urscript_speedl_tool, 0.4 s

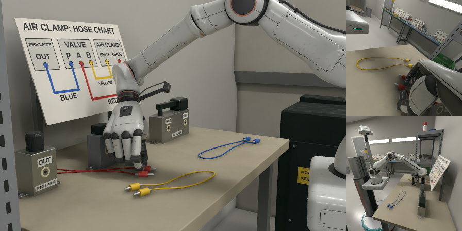R -86 334 958, 16 99 -4, -9 -3 -100, 6, tips 25 47 155, 25 85 156, 9 62 105, -14 57 94, -30 55 85. Base. Camera 338, 0 19 98, 100 0 0

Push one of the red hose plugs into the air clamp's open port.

speedl(in_tool([0.001, -0.001, 0.000, 0.00, 0.00, 0.00]), a=5)
rq_move(255)
set_thumb([0.000, 0.011, 0.000])
set_index([0.001, -0.009, 0.000])
set_middle([0.000, 0.000, 0.000])
set_ring([0.000, 0.000, 0.000])
set_little([0.000, 0.000, 0.000])
set_base([0.000, 0.000, 0.000])
